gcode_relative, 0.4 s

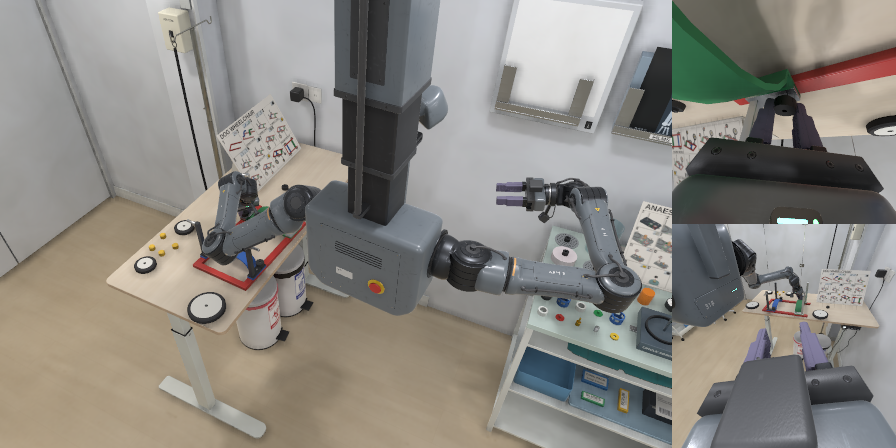R 397 -224 1305, -31 94 -15, 93 33 17, 44. L 266 714 936, 26 43 -87, -85 53 0, 28. Base. Camera -877 -412 2228, 64 39 -66, 51 -86 -1

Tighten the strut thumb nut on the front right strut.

T2 G91 G1 X0.1 Y-0.2 Z-0.9 A-0.1 B-0.3 C-27.1 S22.5
